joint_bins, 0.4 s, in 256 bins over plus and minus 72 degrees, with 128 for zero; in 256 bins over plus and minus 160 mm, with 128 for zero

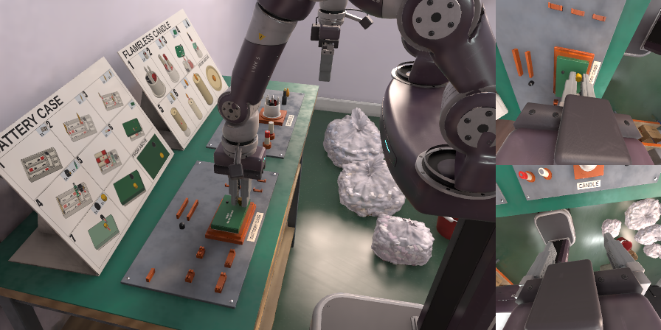R joints 29 -6 30 126 0 30 -29, 276 -308 999, 0 0 -100, 0 -100 0, 94. L joints -14 35 27 97 0 21 -80, 428 99 861, 0 0 -100, -100 7 0, 12. Torso joints 727. Camera 295 755 1418, 14 -80 -58, -98 -18 0

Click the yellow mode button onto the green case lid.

128 128 128 128 128 128 128 255 128 130 128 127 128 127 128 1 128
